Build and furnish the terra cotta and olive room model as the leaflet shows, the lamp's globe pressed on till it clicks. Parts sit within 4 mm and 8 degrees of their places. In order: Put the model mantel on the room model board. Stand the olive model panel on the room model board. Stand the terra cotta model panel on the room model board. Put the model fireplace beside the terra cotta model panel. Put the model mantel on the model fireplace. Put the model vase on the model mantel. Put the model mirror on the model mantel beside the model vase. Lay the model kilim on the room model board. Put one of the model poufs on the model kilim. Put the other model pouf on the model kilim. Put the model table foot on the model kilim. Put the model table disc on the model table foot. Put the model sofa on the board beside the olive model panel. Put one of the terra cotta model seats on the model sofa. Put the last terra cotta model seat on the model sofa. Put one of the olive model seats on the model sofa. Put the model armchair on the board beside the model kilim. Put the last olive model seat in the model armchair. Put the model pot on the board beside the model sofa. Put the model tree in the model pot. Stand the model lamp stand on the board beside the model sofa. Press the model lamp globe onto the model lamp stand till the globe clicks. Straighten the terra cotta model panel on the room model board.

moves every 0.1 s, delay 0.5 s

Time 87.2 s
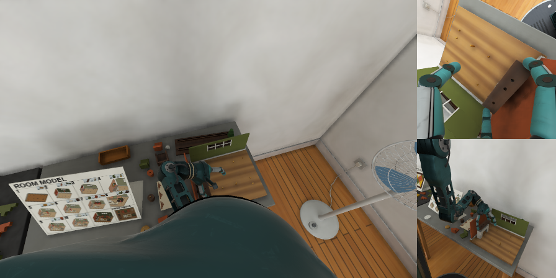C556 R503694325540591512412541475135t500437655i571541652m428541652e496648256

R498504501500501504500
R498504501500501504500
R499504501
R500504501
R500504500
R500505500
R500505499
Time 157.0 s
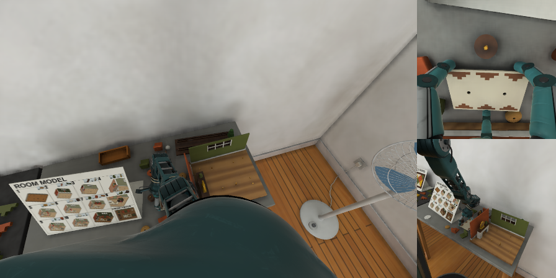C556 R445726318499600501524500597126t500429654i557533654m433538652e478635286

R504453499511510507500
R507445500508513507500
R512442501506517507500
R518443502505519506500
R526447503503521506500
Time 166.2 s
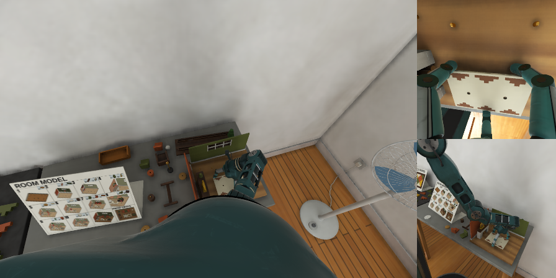C556 R526720334488599491597510476121t500430654i551530654m433539651e521639281

R500491500
hold
R500498500
R500499500
hold
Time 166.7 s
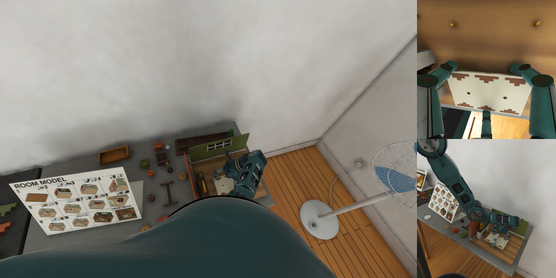C556 R526720333487599491597510476121t500430654i551530654m433539651e521639280

hold
R500501499
R500503499
R500504499
R501504500501499500500
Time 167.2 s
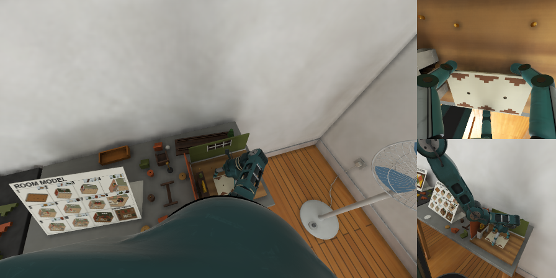C556 R526718333487599491597510476121t500430654i551530654m433539651e521640279

R501504501
R500505501
R500505500
R500505499
R500500499
hold
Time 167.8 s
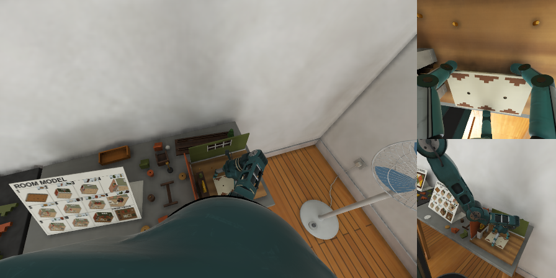C556 R526720333487599492597511477121t500430654i551530654m433539651e521640280

R500500500
hold
hold
hold
hold
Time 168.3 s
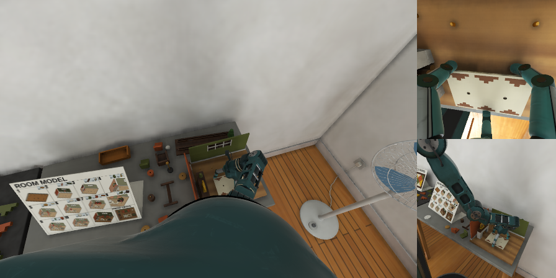C556 R526720333488599492597510477121t500430654i551530654m433539651e521640280

R499502499499501501500
R498502499
R497502498499501501500
R497502497
R498502496
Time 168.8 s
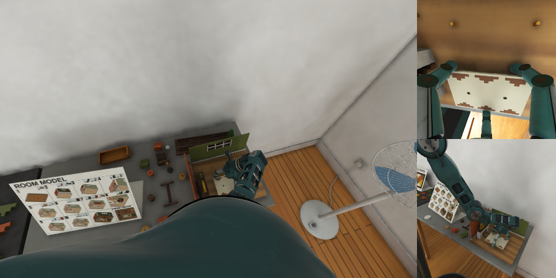C556 R526720333487599492597511477121t500430654i551530654m433539651e521639280

R500502497
R501502498
R502502499
R502502500
hold
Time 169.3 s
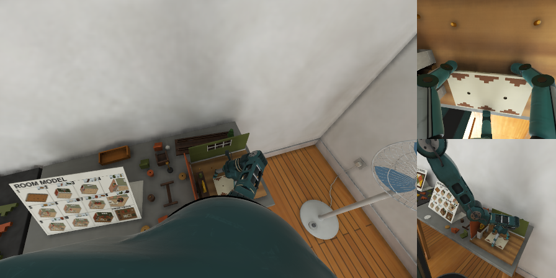C556 R525720333487599492596511476121t500430654i552530654m433538651e521640280

R500502501
R499502502t500502500i499500501m516491503
R498502502i500500501
R497502502t500501500i501501501m515491503
R497503500m514492503
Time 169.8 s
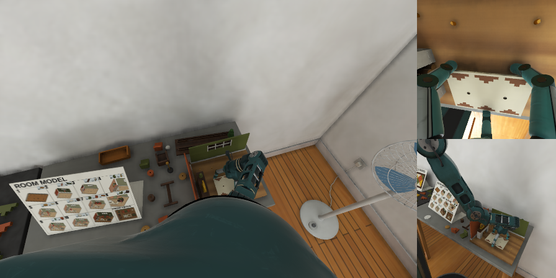C556 R526720333486599492596511476120t500430654i551529654m433539651e522639281

R497503499m515492503
R498503498t500502501i499500501m516491503
R499503498t500503501i498499501m517490503
R500504498t500504501i496498501m518490503
R501506499t500505500
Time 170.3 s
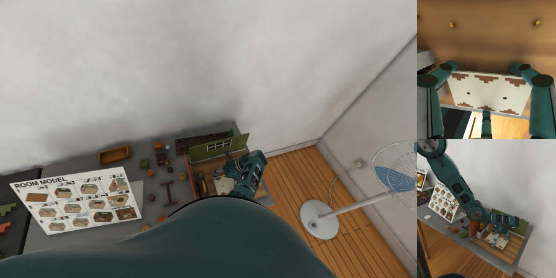C556 R525720334487599491596511475121t500430654i551529654m433539651e521639281

R501509499
R500500499499500501500
hold
hold
hold
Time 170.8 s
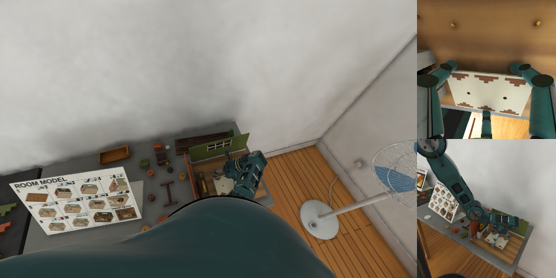C556 R526721334487599492596511476120t500430654i551529654m433539651e522639281

hold
hold
R500496499499500501500t500503501i498499500m517490503
R500492499
R500493500
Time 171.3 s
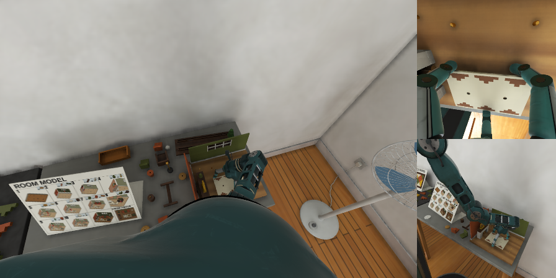C556 R526720333487599492596511476120t500430654i550529654m433539651e521640280

Rt500504501i496498500m518489503
hold
hold
hold
R500501501499499500500
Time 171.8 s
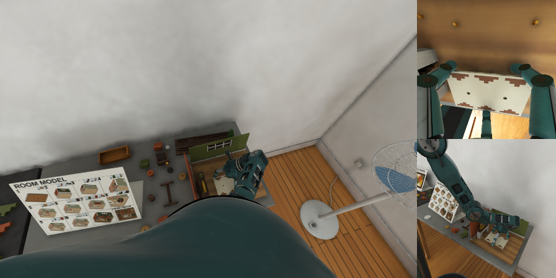C556 R525718332486599491596511476121t500430654i551530654m433539651e521640279

R500503502
R500504502
R500504501
R500505500
R500505500
R500505500
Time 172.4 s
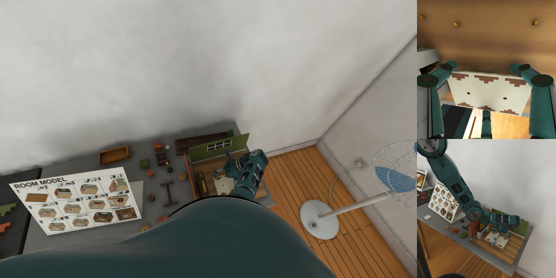C556 R526718333486599490596511476120t500430654i551529654m433539651e522639281

R500499499t500503500i499499501m517490503
hold
hold
R500500501
hold
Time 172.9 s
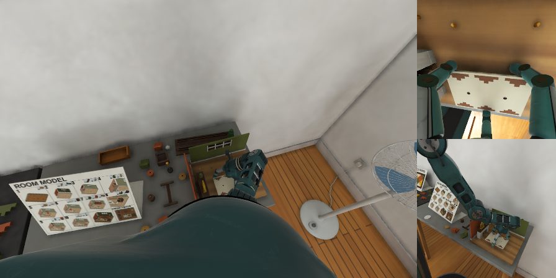C556 R526720334486599491597511476120t500430654i550529654m433539651e522638282

hold
R500501500t500504501i497498500m518489503
hold
hold
R500502499
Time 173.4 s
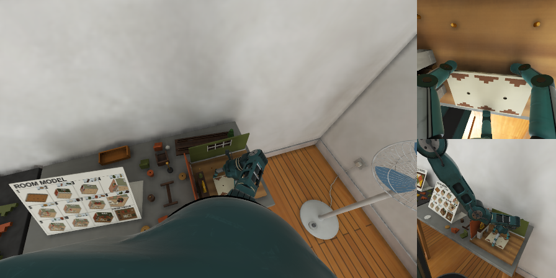C556 R526720333486599490597511476121t500430654i551530654m433539651e522639282

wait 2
Rt500503500i499499501m517490503
R500500499t500502500i500500501m516491503
R500499499m515491503
R500500499
R499500501t500504501i497498500m517490503
R500499502i496498500m518490503
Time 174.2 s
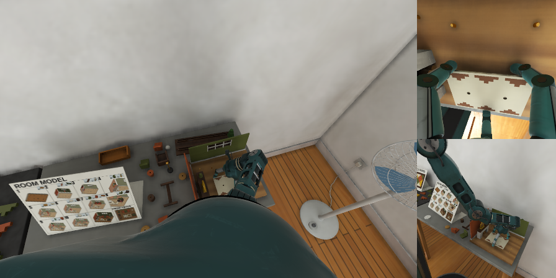C556 R526720334486599491597511477120t500430654i551529654m433539651e522639282

hold
R500501501t500504501
R500502500
R500502500
R499502499
hold
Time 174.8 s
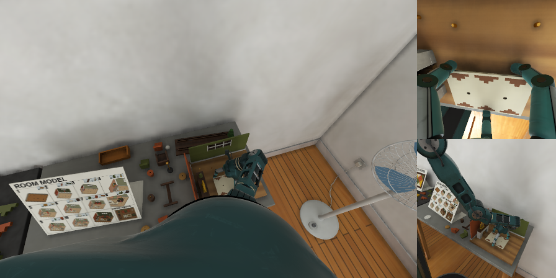C556 R526720334486599490597511476121t500430654i551530654m433539651e522638282

R500501499t500503500i499499501m517490503
R501500499
Rt500502500i499500501m516491503
R501499498
R502499498
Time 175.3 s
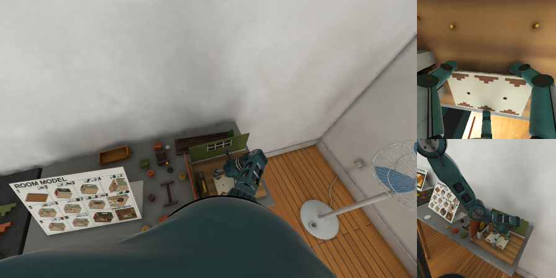C556 R526720334486599491597511476120t500430654i551529654m433539651e522638282

Rt500504501i497498500m517490503
R500501500i496498500m518490503
R499502501
R499502500
R499502500
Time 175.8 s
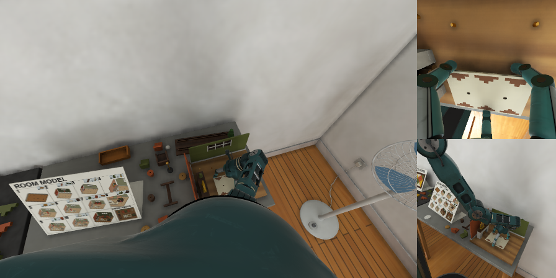C556 R526720333486599490597511476122t500430654i552530654m433539651e522639281

R498501500
R497500499
R497500498
R498499499
R498498500
R499499500
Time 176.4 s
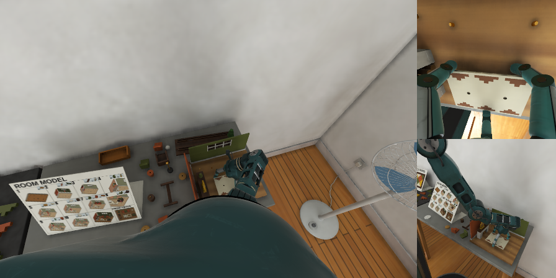C556 R526720334486599491597511476120t500430654i551529654m433539651e522639282

R500501500
R501502500
R501502501
R500502500
R501502500
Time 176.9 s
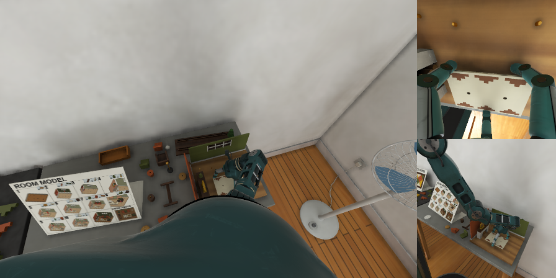C556 R525720333486599490597511476121t500430654i551529654m433539651e522639281

R501501500t500503500i500500501m516491503
R500500501t500502500
R499500501t500501500i502501501m515492503
Rm514492503
R500502500i500500501m515491503
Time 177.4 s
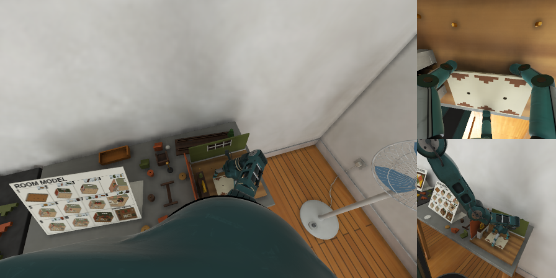C556 R526720333486599491597511477120t500430654i550529654m433539651e522639282

Rt500504500i497498500m517490503
R500503500t500505501m518490503
R500502500
R500500501t500504501
Rt500503501i499499501m517490503
R500501500
R500502499t500502500i500500501m516491503
hold
